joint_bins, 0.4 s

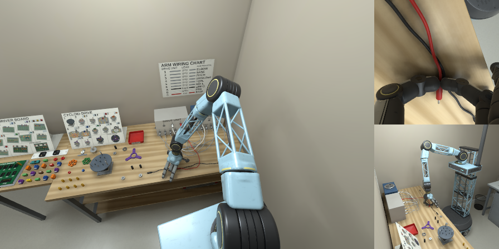R joints 21 72 29 107 -74 21 -74, 625 78 3, -2 13 -99, -73 68 11, 0, tips 0 -6 156, 30 107 170, 0 16 158, -30 107 170. Torso joints 722. Base. Camera 17 178 1075, 67 -22 -71, -31 -95 0

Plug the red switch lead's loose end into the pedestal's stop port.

131 122 132 132 132 131 125 0 128 127 128 128 133 124 128 130 128 128 133 125 128 128 128 128
